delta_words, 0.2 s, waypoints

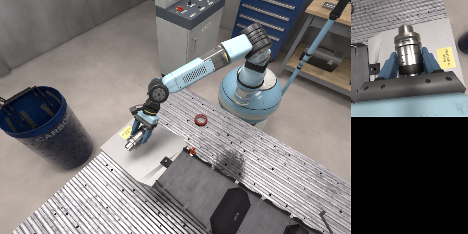R -160 743 426, -40 76 -50, -78 0 63, 56. Camera 836, 0 81 58, 100 0 0

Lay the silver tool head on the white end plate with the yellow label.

R left 11 down 19 away 11 tipaway 0 close 10
